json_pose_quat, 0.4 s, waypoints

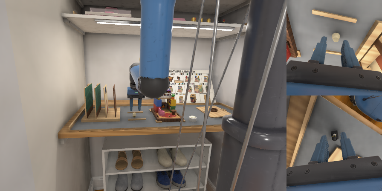R 353 -383 54, -1 0 -100, -63 78 0, 30. L 443 236 65, 18 1 -98, 1 100 1, 36. Base. Camera -384 322 328, 96 -15 -22, -15 -99 2
{"right": {"position": [0.353, -0.383, 0.054], "rotation": [0.003, 0.335, -0.942, -0.001], "gripper": 0.030}, "left": {"position": [0.443, 0.236, 0.065], "rotation": [0.089, 0.003, 0.996, 0.004], "gripper": 0.036}, "base": [0.000, 0.000, 0.000]}

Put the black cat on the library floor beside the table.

{"right": {"position": [0.353, -0.382, 0.039]}}
